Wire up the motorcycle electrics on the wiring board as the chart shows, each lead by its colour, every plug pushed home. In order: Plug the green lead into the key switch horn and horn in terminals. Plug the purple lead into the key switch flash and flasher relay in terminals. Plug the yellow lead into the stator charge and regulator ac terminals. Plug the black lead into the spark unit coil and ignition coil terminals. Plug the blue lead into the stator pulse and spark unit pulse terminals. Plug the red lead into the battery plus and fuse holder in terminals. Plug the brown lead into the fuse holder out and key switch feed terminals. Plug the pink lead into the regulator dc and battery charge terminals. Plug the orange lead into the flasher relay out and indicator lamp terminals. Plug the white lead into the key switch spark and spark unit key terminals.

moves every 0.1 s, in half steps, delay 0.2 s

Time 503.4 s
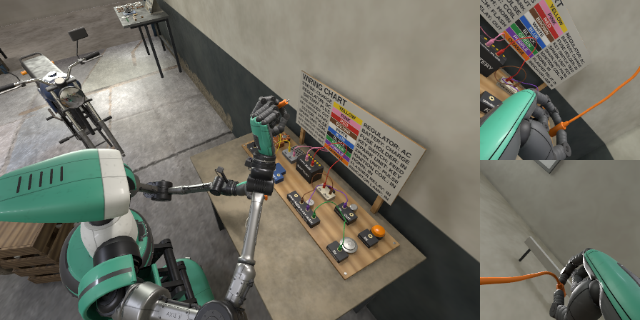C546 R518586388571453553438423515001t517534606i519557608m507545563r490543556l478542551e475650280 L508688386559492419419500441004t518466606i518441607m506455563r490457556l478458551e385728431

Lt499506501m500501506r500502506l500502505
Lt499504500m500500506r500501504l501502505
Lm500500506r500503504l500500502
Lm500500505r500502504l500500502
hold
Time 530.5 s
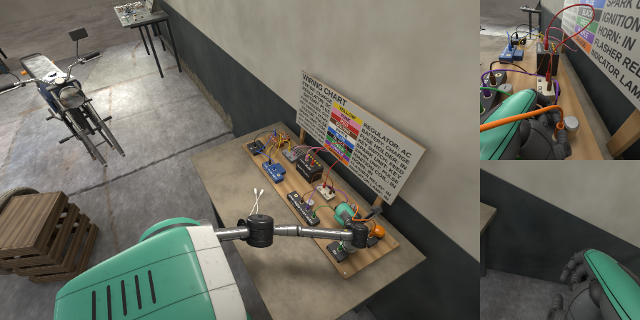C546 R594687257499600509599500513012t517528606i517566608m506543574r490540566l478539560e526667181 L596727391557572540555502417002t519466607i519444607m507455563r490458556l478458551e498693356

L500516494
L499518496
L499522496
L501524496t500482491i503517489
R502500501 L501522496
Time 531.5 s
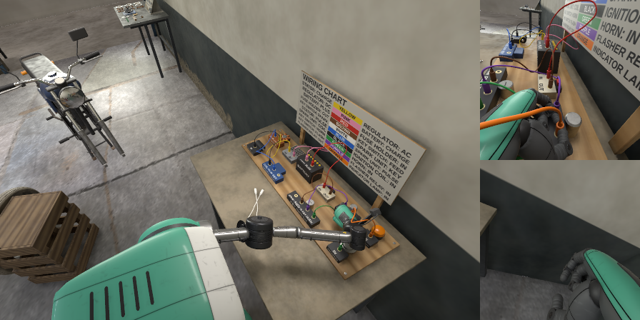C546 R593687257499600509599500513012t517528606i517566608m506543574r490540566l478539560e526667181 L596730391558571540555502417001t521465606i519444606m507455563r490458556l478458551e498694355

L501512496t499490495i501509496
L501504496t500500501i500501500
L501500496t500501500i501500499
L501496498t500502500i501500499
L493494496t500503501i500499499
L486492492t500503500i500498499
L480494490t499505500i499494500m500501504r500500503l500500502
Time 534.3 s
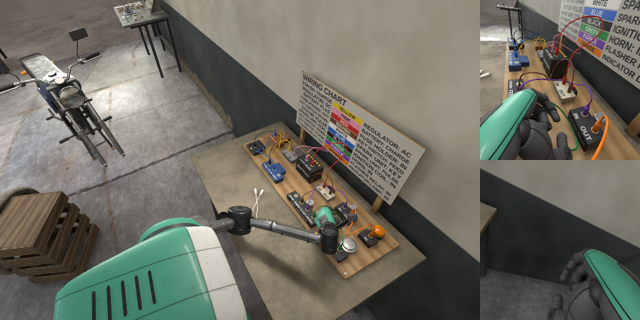C546 R594687257499600509599500513012t517528606i517566608m506543574r490540566l478539560e526667181 L575720381565572526535502406008t517470606i518436608m507457574r490460566l479461559e478707378

L466430479509556513500e455470552
L483450471512556518500l500501500
L497462464515554523500
L509478459516552525500
L516486455518552526500
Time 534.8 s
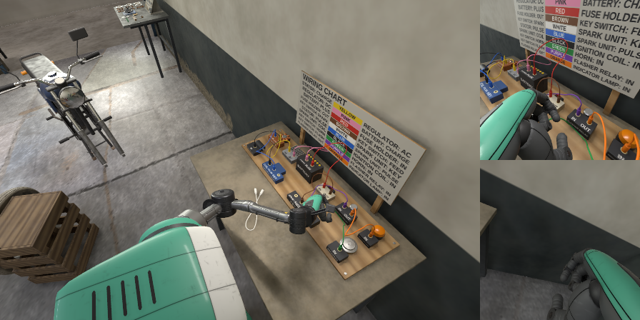C546 R594687257499600509599500513012t517528606i517566608m506543574r490540566l478539560e526667181 L564700375563578497484509402009t517470606i518436608m507457574r490460566l479461560e464700394

L521494452520552526500
L522496448522550525500
L522500448522550525500e533472492
L522500448520550526500e536470489
L522500448520548526500e540470484
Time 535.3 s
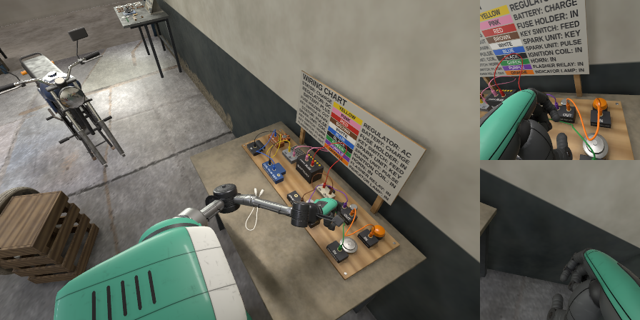C546 R594687257499600509599500513012t517528606i517566608m506543574r490540566l478539560e526667181 L568698362539591489441516421009t517470606i518436608m507457574r490460566l479461560e471694393

L522500448520548526500
L522500448520550524500
L522500450520548524500
L518500455517542521500
L514500462514534518500
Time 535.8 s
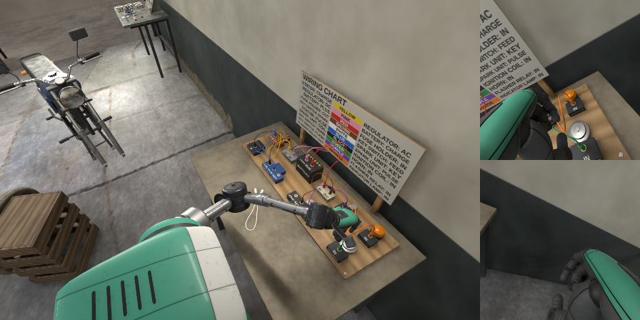C546 R594687257499600509599500513012t517528606i517566608m506543574r490540566l478539560e526667181 L573699349513599494410509457009t517470606i518436608m507457574r490460566l479461559e482687387

L509500473511524513500
L505500481508516508500
L503500490503508503500
hold
hold
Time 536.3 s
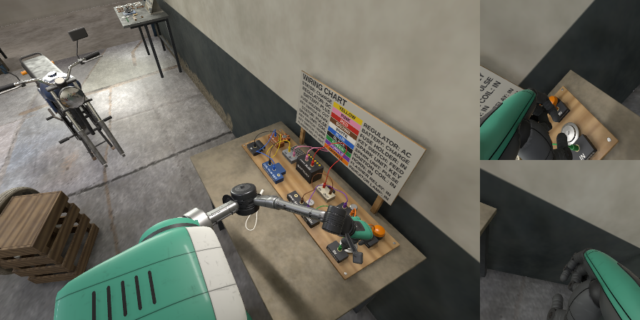C546 R594687257499600509599500513012t517528606i517566608m506543574r490540566l478539560e526667181 L576699342499600504402500480009t517470606i518436608m507457574r490460566l479461559e488683382

hold
hold
B499504502
B497512505
B494521509
B492529514
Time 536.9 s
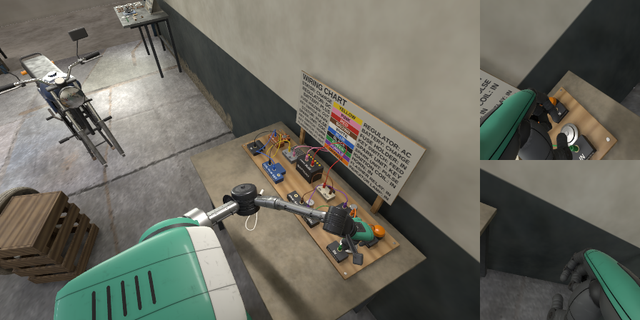C546 R594687257498600509599500513012t517528606i517566608m506543574r490540566l478539560e525667183 L575700343499600504402500480009t517470606i518436608m507457574r490460566l479461559e486683384

B489537518
B487545521
B485550523
B484555525
B483558527
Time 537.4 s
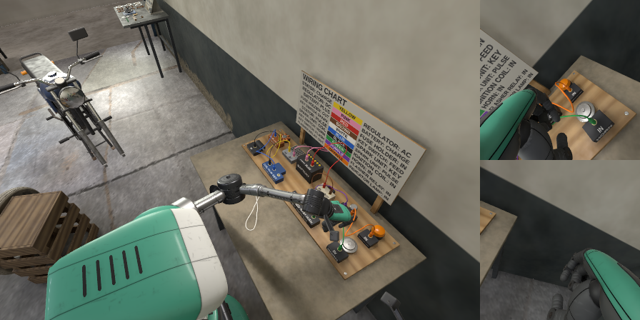C546 R583687281498600509598500519012t517528606i517566608m506543574r490540566l478539560e518667204 L559700365499600504403500474009t517470606i518436608m507457574r490460566l479461559e466683402

B482560528
B482561528
B482560527
B483558527
B484554525
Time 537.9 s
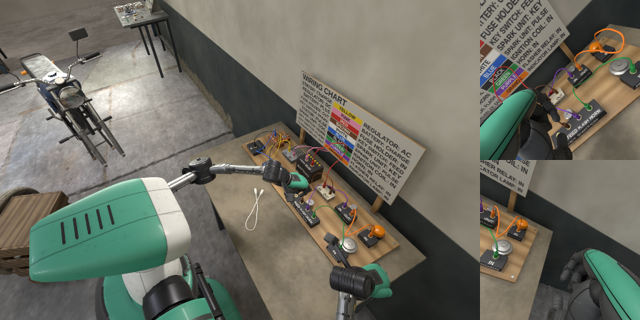C546 R562687318497600509596500528012t517528606i517566608m506543574r490540566l478539560e505667236 L530700399499600503406500465009t517470606i518436608m507457574r490460566l479461559e434683428

B486549523
B488542520
B490535517
B492528512
B495519508
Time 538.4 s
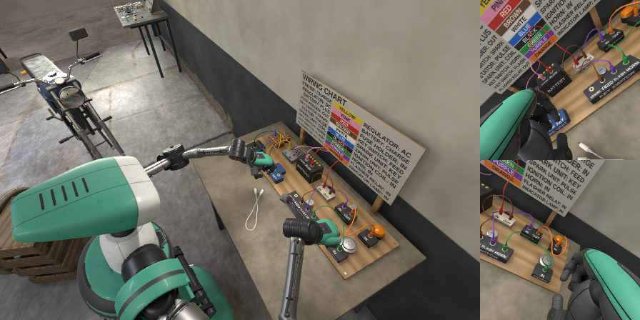C546 R541686348497600508593500536012t517528606i517566608m506543574r490540566l478539560e492667260 L503699427499600503410500457009t517470606i518436608m507457574r490460566l479461559e407683446

B497510504
hold
hold
hold
hold
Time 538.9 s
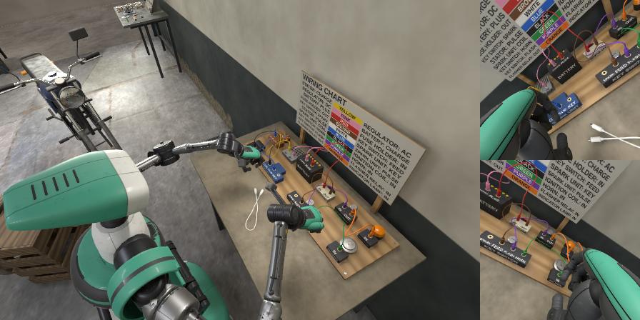C546 R535687355497600508593500538012t517528606i517566608m506543574r490540566l478539560e489667265 L496700433499600503410500456009t517470606i518436608m507457574r490460566l479461559e401683449

hold
hold
hold
L500516500
L499536502
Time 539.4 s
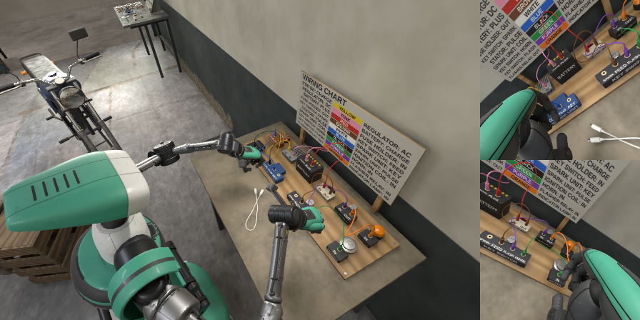C546 R535687355496600508593500538012t517528606i517566608m506543574r490540566l478539560e489667264 L496699433498600503410500455009t517470606i518436608m507457574r490460566l479461559e401683449

L501560502
L503574503
L501588502500502500500
L499592504
L499584502
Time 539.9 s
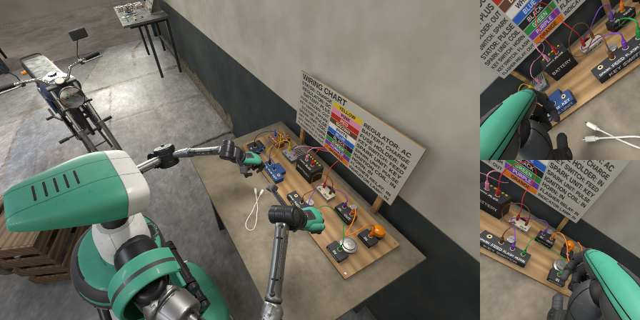C546 R535687355496600508593500538012t517528606i517566608m506543574r490540566l478539560e489667264 L497710433498600503410500456009t517470606i518436608m507457574r490460566l479461559e399688449

L501568502e488522497
L502548501
L500532500
L500516500
hold
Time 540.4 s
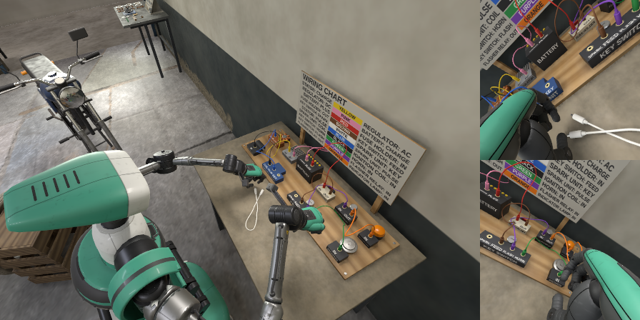C546 R535687355496600508593500538012t517528606i517566608m506543574r490540566l478539560e489667264 L497730434498600503410500456009t517470606i518436608m507457574r490460566l479461559e395696448

hold
hold
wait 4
L500480500t500499500i500501500
L500458500500502500500t500496499i500504499m500500499r500500499l500499499
L502432501500508500500t500499500i500501500m499500500r499500500l500499500
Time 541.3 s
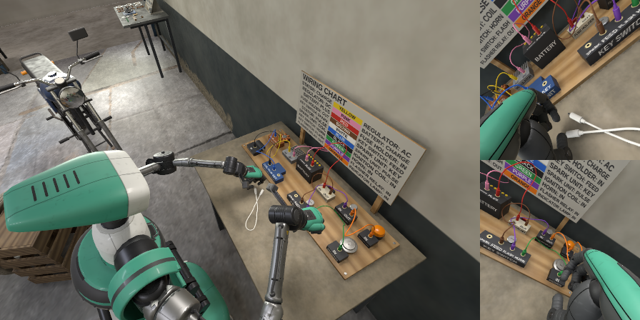C546 R535687355496600508593500538012t517528606i517566608m506543574r490540566l478539560e489667264 L497731434498600503410500456009t517470606i518436608m507457574r490460566l479461559e395696448

L502426501500518500500t501496499i501503499m500500499r500500499l500500499
L501450498500534500500t500501501i500499501m500500501r500500501l500500501
L499492498500544500500
L497534497500542500500
L499552498500532500500
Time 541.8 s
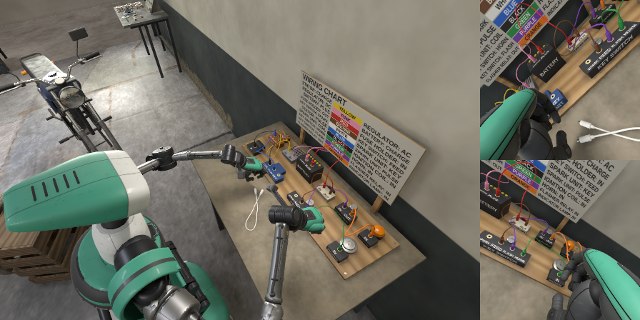C546 R535687355496600508593500538012t517528606i517566608m506543574r490540566l478539560e489667264 L497718434499600504404500472005t518468606i518438608m506457574r490460566l478461559e396691450

L500552500500520500500
L500536500500512500500e491508502
L498518499
L498506499
hold
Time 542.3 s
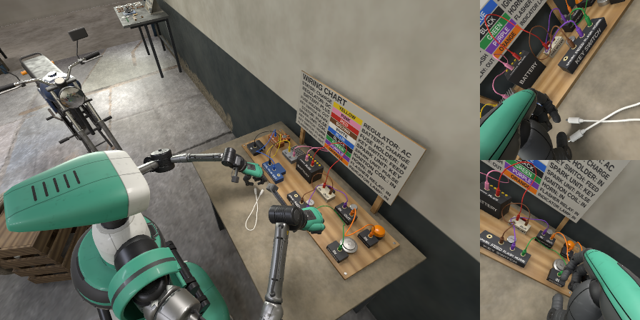C546 R535687355496600508593500538012t517528606i517566608m506543574r490540566l478539560e489667264 L497728433499600504400500494007t517469606i518437608m506457574r490460566l478461560e392695450

hold
hold
L500506500500492500500t500502500i500498500
L498514499500484500500
L496524499500472500500
L496528499500464500500
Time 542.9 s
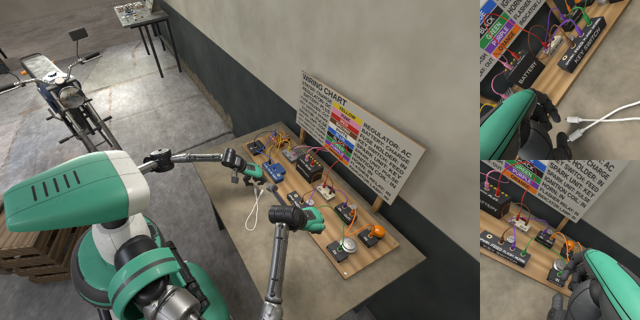C546 R535687355496600508593500538012t517528606i517566608m506543574r490540566l478539560e489667264 L497729433499600504400500490009t517470606i518436608m506457574r490460566l478461560e392696450

L498530499500462500500
L500530500500464500500
L500532500500472500500
L501534498500482500500
L498530499502490501500
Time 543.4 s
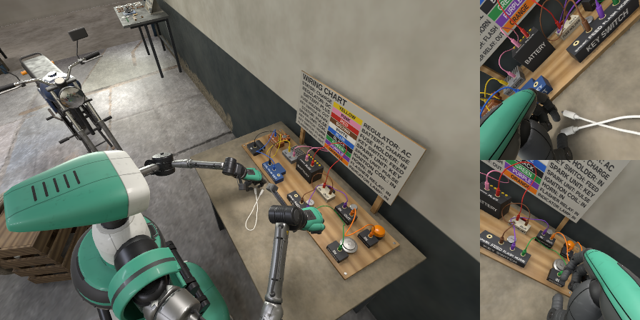C546 R535687355496600508593500538012t517528606i517566608m506543574r490540566l478539560e489667264 L497737433499600503408500461010t517471606i518435608m506457574r490460566l478461560e393700447

L498522499
L496516499
L496514499
hold
hold
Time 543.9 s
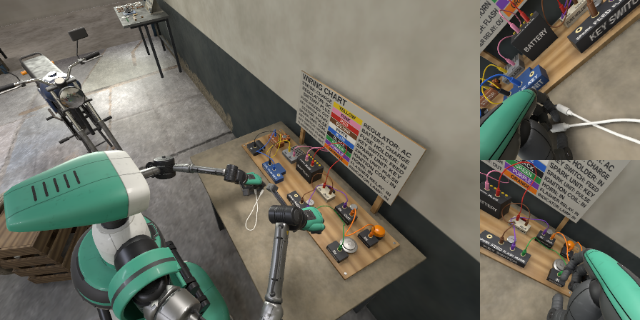C546 R535687355496600508593500538012t517528606i517566608m506543574r490540566l478539560e489667264 L496743433498600504410500456010t517471606i518435608m506457574r490460566l478461560e393702446

Li499500500
hold
hold
L498500499
hold
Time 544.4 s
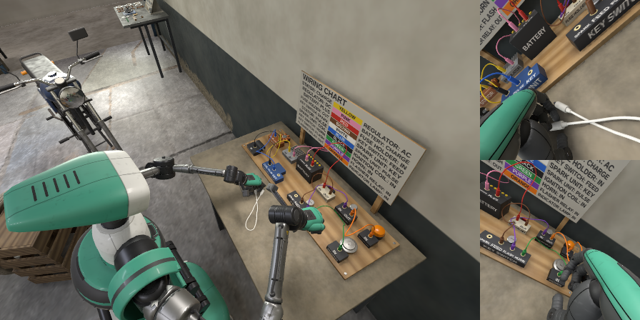C546 R535687355496600508593500538012t517528606i517566608m506543574r490540566l478539560e489667264 L496744433498600504410500456010t517471606i517435608m506457574r490460566l478461560e393703446

Lt500498500i500502500
Lt500495500i501505500
hold
Li501505500
Li500505500
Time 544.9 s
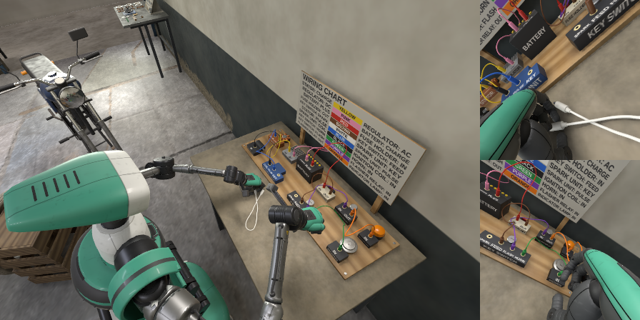C546 R535687355496600508593500538012t517528606i517566608m506543574r490540566l478539560e489667264 L496744433498600504410500456007t517469606i518437608m506457574r490460566l478461560e393703446

Lt500501499i500502499
L500502500t501493495i501507495m500500498r500500498l501500498
Lt502486491i503513491m500500497r500500497
Lt502484491i503515491m500500497r500500497l501500497
L501500498i503514492m500500497r500500497
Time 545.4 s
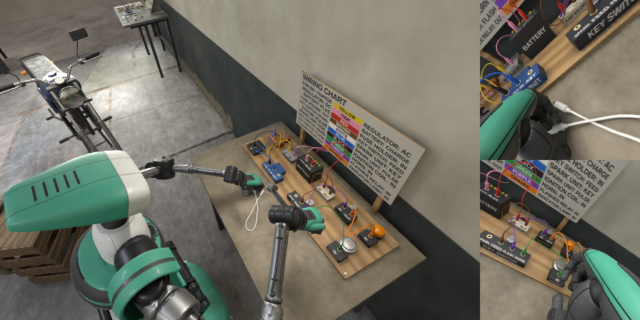C546 R535687355496600508593500538012t517528606i517566608m506543574r490540566l478539560e489667264 L496744433498600504410500456001t518465605i519442606m506457573r490460565l479461559e393703446

Lt501484493i503516492m500500497r500500497l501500498
L500502500i503516491m500500497r500500497l501500498
L500504500t502484492m500500497r500500497l500500498
hold
Lm500500497r500499497l500500498
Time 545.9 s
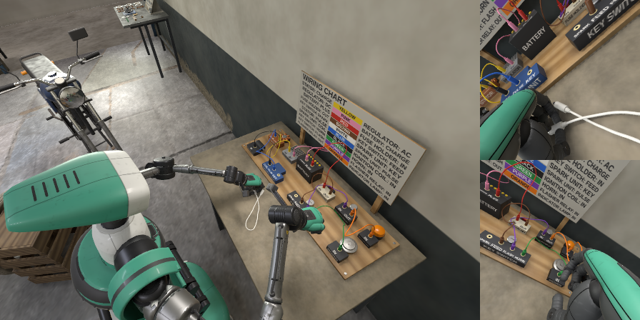C546 R535687355496600508593500538012t517528606i517566608m506543574r490540566l478539560e489667264 L496744433498600504410500456000t518464605i519443607m507457568r490460561l479461555e393703446

hold
L498502499
Lm500499498r499499499l500499499
hold
hold
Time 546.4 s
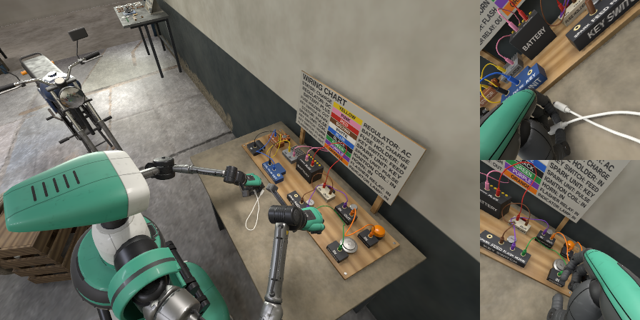C546 R535687355496600508593500538012t517528606i517566608m506543574r490540566l478539560e489667264 L496744433499600504410500456000t518464605i519443607m507457565r490459557l479460553e393703446

L500492500m500499499r500499499l500499499
L500480500
L500464500501502496500
L498452499504504493500
L497444497510508486500
L495438495516512479500
